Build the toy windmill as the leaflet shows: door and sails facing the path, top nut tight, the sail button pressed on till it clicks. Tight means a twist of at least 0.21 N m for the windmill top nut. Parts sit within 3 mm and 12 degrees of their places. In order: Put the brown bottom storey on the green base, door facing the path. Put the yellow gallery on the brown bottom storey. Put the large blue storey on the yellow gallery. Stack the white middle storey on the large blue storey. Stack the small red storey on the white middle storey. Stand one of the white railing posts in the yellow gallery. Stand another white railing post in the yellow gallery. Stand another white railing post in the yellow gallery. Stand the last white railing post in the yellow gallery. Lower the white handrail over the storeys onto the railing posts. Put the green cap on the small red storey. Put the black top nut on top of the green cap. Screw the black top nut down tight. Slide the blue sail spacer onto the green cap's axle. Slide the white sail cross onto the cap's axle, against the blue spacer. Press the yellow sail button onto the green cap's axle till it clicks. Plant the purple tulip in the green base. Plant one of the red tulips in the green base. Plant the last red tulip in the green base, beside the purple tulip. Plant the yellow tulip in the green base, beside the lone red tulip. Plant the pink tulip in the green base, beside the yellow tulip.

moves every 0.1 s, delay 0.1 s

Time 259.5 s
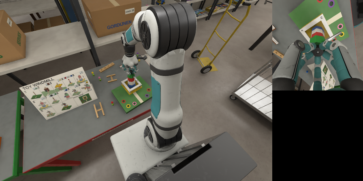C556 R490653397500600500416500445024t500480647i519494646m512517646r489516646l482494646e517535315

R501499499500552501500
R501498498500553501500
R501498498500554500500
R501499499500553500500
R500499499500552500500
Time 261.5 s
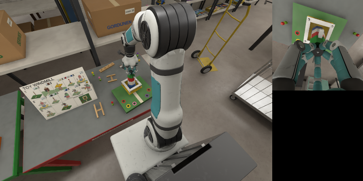C556 R490653396500600500599500483024t500480647i519494646m512517646r489516646l482494646e517535315

R500498500500551501500
R501498500501551501500
R501498500501538500500
R501498500500517500500
Ri491502496m496490496r504490495l509502496
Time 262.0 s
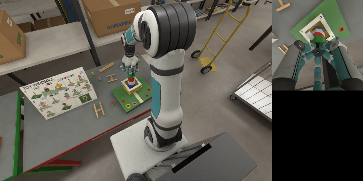C556 R490653397500600500555500417024t500480647i519494646m512517647r489516646l482494646e517535315

Rt500508496i492502496m497492496r503491495l508502496
Rt500509496i491502496m497491496r503490495l509502496
Rt500504498i496501498m498495498r502495498l504501498
Rt500500499i499500500m499500500r501500500l500501500
Rt500499500i501500500m500501500r500501500l499500500
hold
Rt500499500i501499499m501500499r499500499l499499499
Rt500498499i501499499m501501499r499500499
Rt500495500i505498500m504504500r497504500l495498500
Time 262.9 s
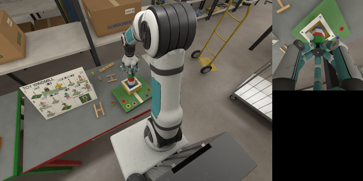C556 R490652397500600500555500416028t500479647i521493647m512519647r488518647l480494647e517535315

Rt500494500m505505500r495505500l494498501
Rm503503500r497504500
Rm501500500
hold
hold
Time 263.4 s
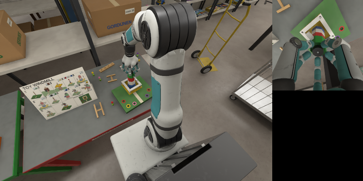C556 R490652397500600500555500416040t500472647i526491647m517523647r484522647l474492647e517535315

R501500499500487500500
R502500499500465500500
R502500499500452500500
R501499500500449500500
R501499500500448500500
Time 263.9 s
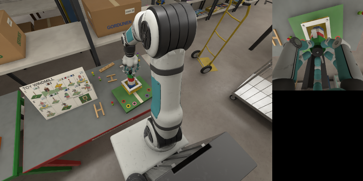C556 R491653397500600500590500456040t500472647i526491647m516522647r484523647l474492647e517535315

R501499500500448500500
R501500499500448500500
R501499499500448500500
R501499499500449500500
R501499499500449500500
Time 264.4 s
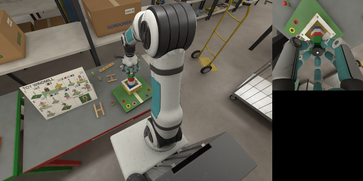C556 R491653397500600500587500550040t500472647i526491647m516522647r484523647l474492647e517535315

R501499499500448500500
R501499500500448500500
R501499500500448500500
R501500499500448500500
R501500499500449500500
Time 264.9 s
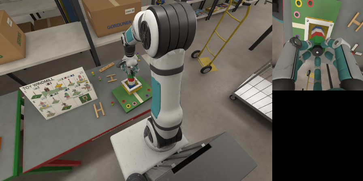C556 R491653397500600500507500600040t500472647i526491647m516522647r484523647l474492647e517535315

R501499499500449500500
R501499500500448500500
R501499500500448500500
R502499499500448500500
R502499499500448500500
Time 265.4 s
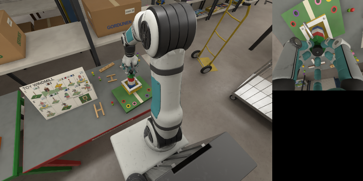C556 R491653397500600500421500561040t500472647i526491647m516522647r484523647l474492647e517535315

R501499500500449500500
R500499500500449500500
R501499499500448500500
R501499499500448500500
R501499499500448500500
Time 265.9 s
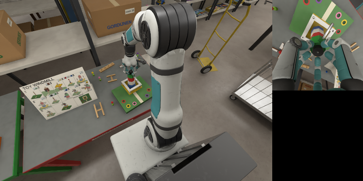C556 R491653397500600500405500468040t500472647i526491647m516522647r484523647l474492647e517535315

R501499499501448500500
R501499499501449500500
R501499499500449500500
R501499499500448500500
R501500499500454500500t500503500i498501500m498498500r501498500l503501500
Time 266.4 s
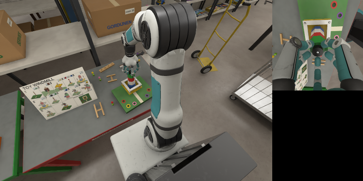C556 R490652397500600500473500404040t500472647i526491647m516522647r484523647l474492647e517535315

R501500499500474500500t500506500i495502500m497496500r503496500l506502500
Rm497496500
Rt500506500i495502500m497496500r503496500l506502500
Rt500505500i495502500m497496500r503496500l506502500
Rt500505500i495502500m497496500r503496500l501500499
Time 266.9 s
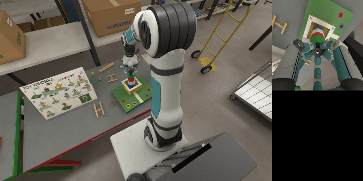C556 R490653397500600500506500400028t500479647i521493647m513518647r487518647l479494648e517535315

Rt500500499i500500499m499499500r503496500
Rt500506497i492502496m496494496r504495497l510503495
Rt500512494i484505491m491487491r509488492l519506491
Rt500518490i477507486m486482486r513482486l525508486
Ri477507486m486482486l525507485
R502498499500506500500m486482487
R502498499500526500500i477506487l524506486
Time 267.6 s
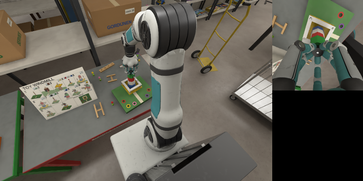C556 R490653397500600500504500400022t500481646i519495646m512516646r489515646l481495647e517535315

R501498499500545500500
R501498499500553500500
R501498499500553500500
R501498499500552500500
R501499499500552500500
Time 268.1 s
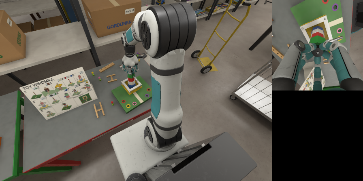C556 R490653397500600500428500431022t500481646i519495647m512516646r489515646l481495647e517535315

R501498499500552500500i477505486m486483487r513483487l525505486
R501498499500553500500
R501498499500553500500
R501498499500553501500
R501498499500553501500
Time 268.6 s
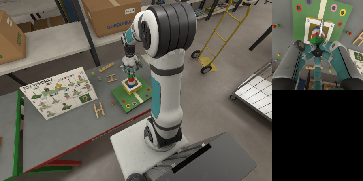C556 R491653397501600500403500523022t500481646i519495647m512516646r489515646l481495647e517535315

R501498499500553500500
R501498499500552500500l525504486
R501498499500552501500
R501498499500552501500
R501498499500551500500
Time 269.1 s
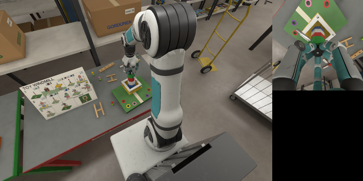C556 R491653397500600500466500594022t500481646i519494647m512515646r489516646l481495647e517535315

R500498499500543500500
R500498499500534500500i477505486m484484487r512482487l525503486
R501498500501530500500
R501498500501529501500
R501498500500529501500i477507486m482485487r510481487l525502486
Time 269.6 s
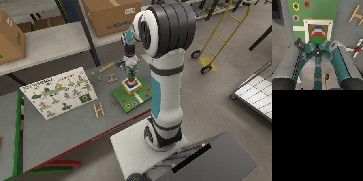C556 R491653397501600500536500593022t500481647i519493647m513515646r490516646l481495647e517535315

R501498500500528500500
R501498500501521500500m481486487l525501486
R501498500501514500500
R501498500500511500500
R501498500500510500500i479509486m480486487r508479487l522507487
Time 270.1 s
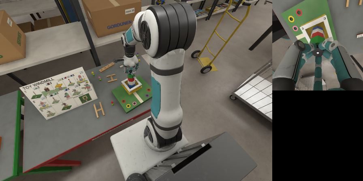C556 R491653397500600500568500573023t500481646i518492647m514514646r491517646l484491647e517535315

R501498500500510500500r508479486l521509487
R501498500501510500500
R501498500501508500500
R502498500500506500500
R502498500500505500500i480509487r508477486l521509487
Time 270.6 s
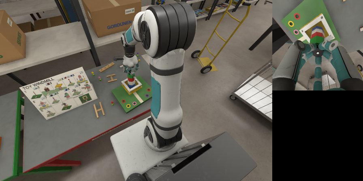C556 R491653397501600500579500561023t500482646i518493646m514515646r490517646l484492647e517535315

R502498500500505500500
R501499499500499500500
Rt501516491i480510487m479487486r507476485l521510486
hold
hold
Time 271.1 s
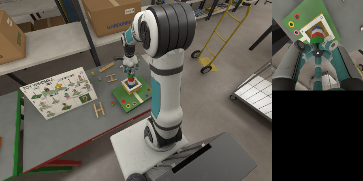C556 R490653396501600500579500561023t500482646i518494646m513515646r490517646l484492647e517535315

Rt501516491r507476485l520512486
Rt501509496i489505494m490491494r505487493l512507494
Rt500501500i499500500m499499500r501499500l501501500
Rt500499500i501500500m500501500r499500500l500499500
Rr499500500l500500499
R502500500t500499499i500500499m499501499r499500499l499500499
Ri500500499m500501499
Rt500496499i504499499m502504499r498503499l496499499
Rt500491499i508498499m504508499r495506500l490499499
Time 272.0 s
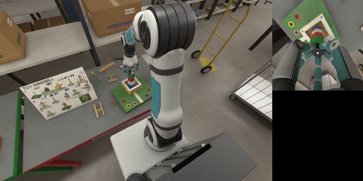C556 R491653397501600500580500560028t500479646i520493646m515517647r488519646l481491647e517535315

Rt500491500i508498500m503506500r495505500
Rt500496501i505499501m501503501l494500501
Rl498501501
hold
hold
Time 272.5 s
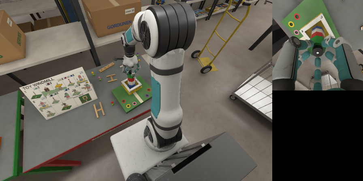C556 R491653397501600500580500560042t500471647i528491647m518523647r483524646l472491647e517535315

hold
R501491498500499500500
R500482499t500502500i498501500m498499500r500499501l502501500
R495472503500499501500t500503500i496501500m497498500r502497501l504501500
R487470509499498501500t500505498i494502497m496495497r503495498l507502497
R473484519498496501500t500501500i499500500m499499500r501499500l502500500
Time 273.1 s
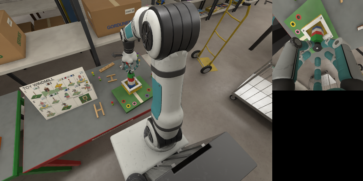C556 R489644398500600500579500561038t500473647i526492647m516522647r484523647l475492647e517534313

R461506527498495501500t500501499i498501499m499498499r502497499l503501499
R459526530498495501500t500506498i492503497m495493497r505492496l508503496
R463539527499495501500t500499500i501500500m501501500r499500500l499500500
R470547521499497502500t500503500i497501499m498497499r502497499l504501499
R477549516499499502500t500497502i504499503m503504503r497504503l495498503
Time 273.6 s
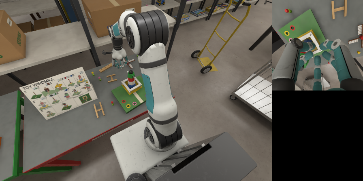C556 R469654411499600496573504568029t500477645i521493644m513518645r487518645l480493644e508543329

R483545513499499502500i503499502m502503502r498503502
R487539510
R492528506m501501500
R495517503500501501500
R497507501
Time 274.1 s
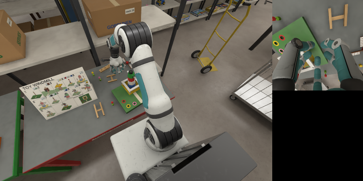C556 R461675417497600494572506569035t500475647i524492646m515521647r485520647l476492647e500557342

hold
hold
hold
B502502500
B507508500
B514516500
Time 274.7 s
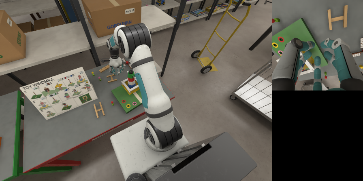C556 R460676417497600494573507568035t500475647i524492647m515521646r485520647l476492647e499559343

B521525500
B528533501
R499500499 B533539501
B537544501
B541547500
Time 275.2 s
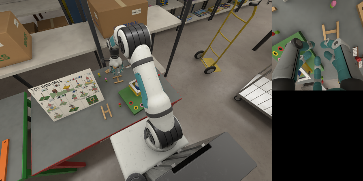C556 R460676417497600494573507568035t500475647i524492647m515521646r485520647l476492647e498559344

B543549500
B543550501
B541549501
B539546500
B536542500
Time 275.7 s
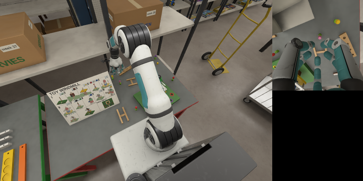C556 R460676417497600494573507568035t500475647i524492647m515521646r485520647l476492647e499559343

B532537501
B526530501
B519522500
B512514500
hold
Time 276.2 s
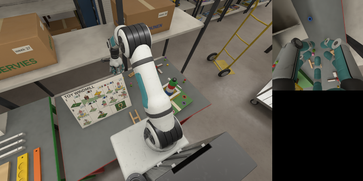C556 R461676417497600494573506568035t500475647i524492647m515521646r485520647l476492647e501558343

hold
hold
hold
hold
hold
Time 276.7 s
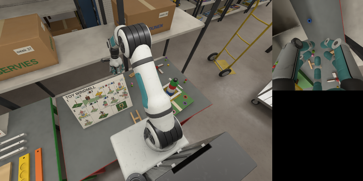C556 R460676417497600494573507568035t500475647i524492647m515521646r485520647l476492647e499559343

hold
hold
R497506495501497500500
R491515489501492500500
R485525483501487499500
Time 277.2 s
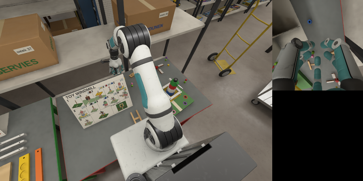C556 R459679416497600494571506571035t500475647i524492647m515521646r485520647l476492647e498559343

R481532478502483499500
R479536474503479500500
R479533475504478500500
R485522481503482500500
R492511489502488500500
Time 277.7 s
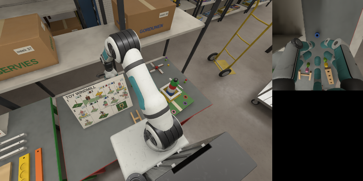C556 R448696404500600498542501591035t500475647i524492647m515521646r485520647l476492647e490563343

R498509496501494500500
R501511498
R501507499
hold
hold
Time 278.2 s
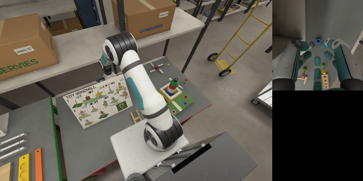C556 R447701402501600500534500594035t500475647i524492647m515521646r485520647l476492647e487566343

hold
R501508500
R501518501501499501500
R500526501
R499527501
R500524500
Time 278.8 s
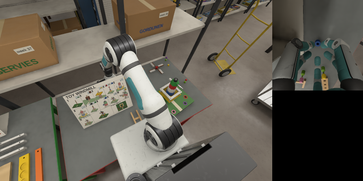C556 R446708403500600500534500594035t500475647i524492647m515521646r485520647l476492647e486570345

R501517500
R501511500
R501508500
hold
R502501499
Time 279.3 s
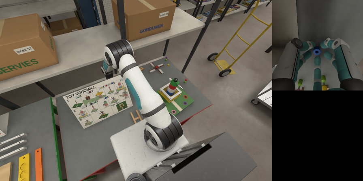C556 R446717403500600500534500594035t500475647i524492647m515521646r485520647l476492647e483577348

hold
Rt500504500i497501500m498498500r502497500l504501500
Rt500505500i495501500m497496500r503496500l505502500
Rt500505500r503496500l505502500
Rt500505500i495502500m497496500r503496500l505502500
